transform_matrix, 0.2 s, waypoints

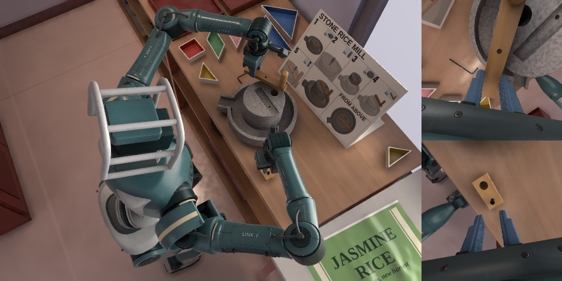R 380 -145 876, -1 0 -100, 95 -32 -1, 26. L 511 172 963, 0 1 -100, -88 -47 -1, 25. Base. Camera 42 -441 2027, 17 39 -91, 87 -48 -4
right matrix: 0.324 0.946 -0.010 0.380 0.946 -0.324 -0.001 -0.145 -0.004 -0.009 -1.000 0.876; gripper: 0.026
left matrix: 0.473 -0.881 0.001 0.511 -0.881 -0.473 0.011 0.172 -0.009 -0.006 -1.000 0.963; gripper: 0.025
base: 0.000 0.000 0.000

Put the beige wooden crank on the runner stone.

right matrix: 0.324 0.946 -0.010 0.380 0.946 -0.324 0.000 -0.145 -0.004 -0.010 -1.000 0.876
left matrix: 0.178 -0.984 -0.002 0.500 -0.984 -0.178 0.000 0.115 0.000 0.002 -1.000 0.964; gripper: 0.002
